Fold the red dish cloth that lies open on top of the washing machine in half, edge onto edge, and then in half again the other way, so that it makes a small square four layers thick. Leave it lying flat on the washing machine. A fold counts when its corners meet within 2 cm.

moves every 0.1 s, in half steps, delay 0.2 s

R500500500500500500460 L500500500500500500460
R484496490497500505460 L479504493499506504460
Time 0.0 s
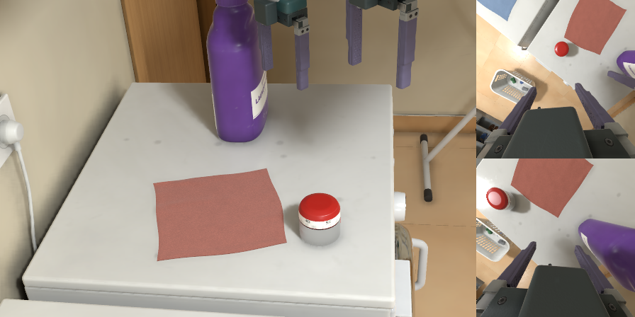C535 R507647519500600500442500581080e533588568 L537623474500600500442500582080e568566427

R460490476492498511460 L447510482493516509460
R434480456485496519500 L419506474490526516500
R417468436480494527462 L404496470488534524461
R411458423477494532500 L406482470488538528500
R414454416475494532500 L421472476490538528500
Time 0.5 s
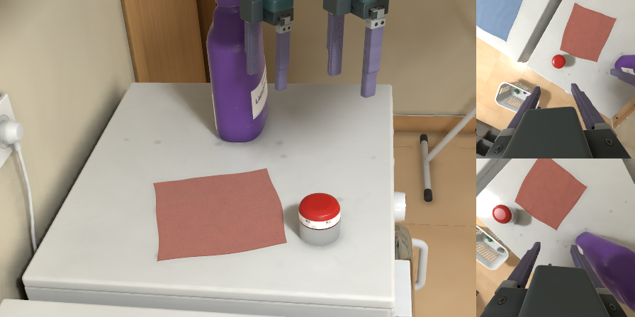C535 R497644512490599492440500580058e531589566 L525624470492600496454500589058e566565430

R421452409475492532500 L437470484492536526500
R426454404473492533500 L448474488494536525500
R431464397471492535500 L458484490496534525500
R437476393469494535500 L469498493498532525500
R449492405474494530500 L477510496499526520500
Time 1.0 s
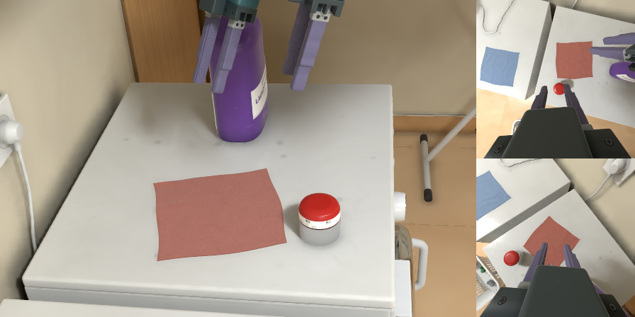C535 R476632489464588469435500576033e525590556 L507618465467594495486500599033e565560428

R465506431481494521500 L488518498500520514500
R482512460488496514500 L494516501501512508500
R496508485 L498508502501504504500
hold
hold
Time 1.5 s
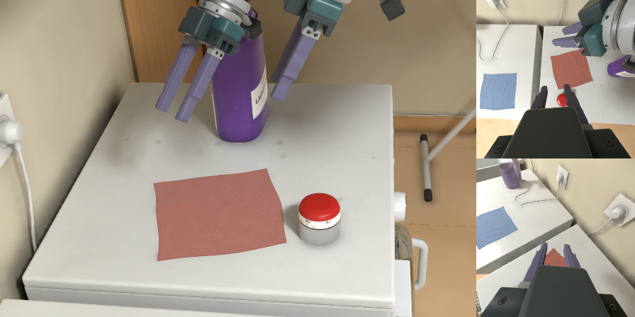C535 R466632470449573453432500573033e526594545 L502620464454589502505500600033e569562423

hold
R500504500 L500504498
R500512500e500512500 L500512498e498504498
R500524500e500526500 L500524500e498518498
R500536500e500538500 L500536502e500534498
R500546500e502544500 L500546502e500544500
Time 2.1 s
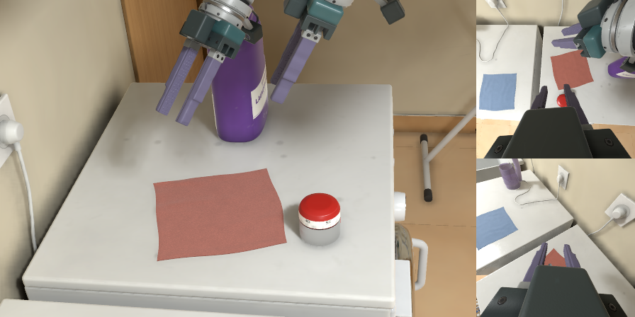C535 R466633470449572453432500573033e526595545 L502622464454589502504500600033e569563423

R500556500e504546499 L500554500e502550502
R500550500e502542500 L500550500e502546500
R500544502e500542502 L500544500e500542500
R500540500e500542502 L500540500e500542500
R500542500e500542500 L500540500e500542500
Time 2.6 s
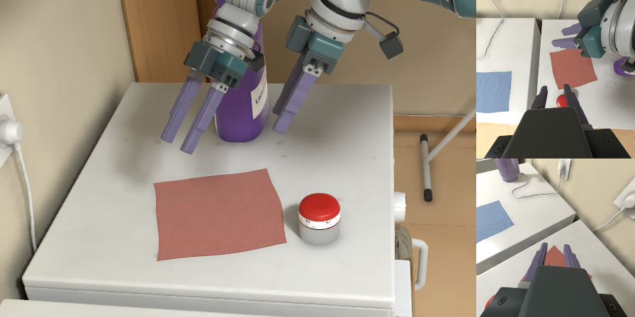C535 R466645470449572453432500573033e527606545 L502634464454589502504500600033e569574424

R500540500e500542500 L500540500e500540498
R500538500e500542500 L500540500e500540498
R500540500e500542500 L500542500e500542500
R500542500e500542500 L500542500e500542500
R500544500e500542500 L500542500e500544500
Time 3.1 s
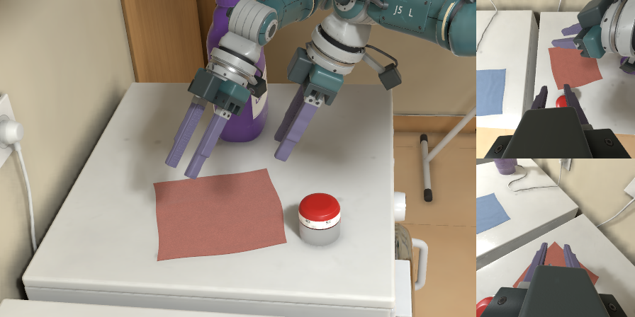C535 R466656470449572453432500573033e527617545 L502645464454589502504500600033e569585423

R500544500e500542500 L500542500e500544500
R500540500e500542500 L500540500e500542498
R500542500e500542500 L500542500e500542498
R500540500e500542500 L500540500e500540498
R500532500e496540501 L500532500e500536498
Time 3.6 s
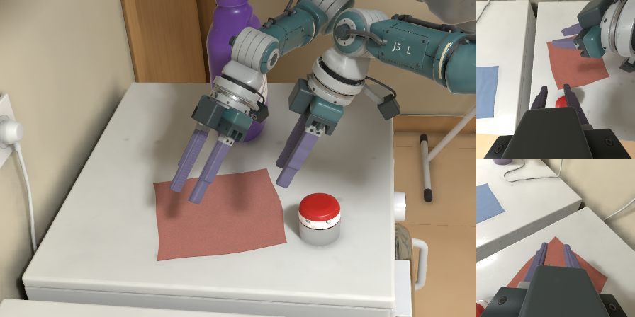C535 R466668470449572453432500573033e527629545 L502656464454589502504500600033e569597424

R500518500e496528503 L500520500e500524498
hold
hold
hold
hold
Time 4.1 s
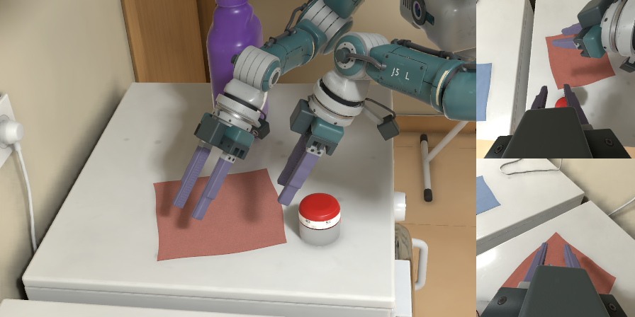C535 R466674470449572453432500573033e526637545 L502663464454589502504500600033e569604423

R500502500
R500510500500500500517
R498536498
R498556498500502500500
R498548498
